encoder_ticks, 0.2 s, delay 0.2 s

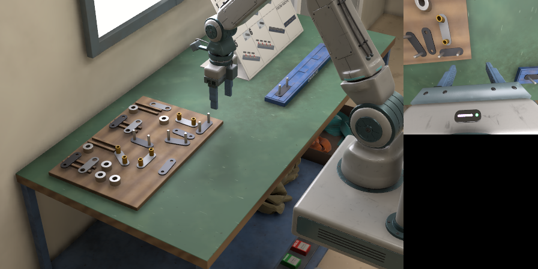R joints 6 29 -4 108 3 44 -12, 535 -74 89, -1 1 -100, 2 -100 -1, 71. Torso joints 495. Base. Camera -254 1257 1058, 44 -69 -58, -85 -53 -2
2112,2374,2000,3276,2084,2551,1906,71,495,0,0,2048

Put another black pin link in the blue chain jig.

2046,2409,2010,3250,2082,2542,1978,71,495,0,0,2048
